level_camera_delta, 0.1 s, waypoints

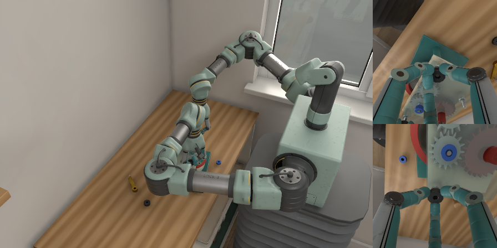R 53 998 1144, 0 100 0, -79 0 61, 21, tips 0 -17 146, 17 9 147, -16 10 147. L 24 999 953, 1 100 -1, -67 0 -74, 11, tips 0 17 145, 10 -4 144, 3 -12 139. Base. Camera 2039, 0 64 77, 100 0 0

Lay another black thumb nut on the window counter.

R500500500500467500486t500510495i486491493m514491492 L495498504501467501489t501489495i492501496m486515503 B500500500
